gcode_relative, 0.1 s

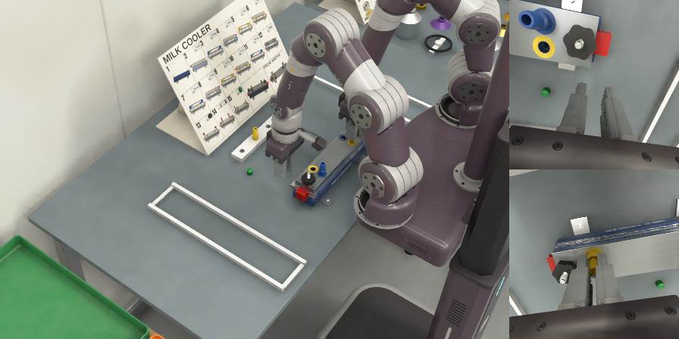R 286 -74 100, 0 0 -100, 0 100 0, 12. L 358 137 94, 0 0 -100, 1 100 0, 22. Base. Camera -336 1187 1445, 41 -55 -73, -80 -60 0

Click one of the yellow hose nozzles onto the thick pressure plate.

T1 G91 G1 X0.2 Y0.0 Z-0.6 A0.0 B0.0 C0.0 S6.2
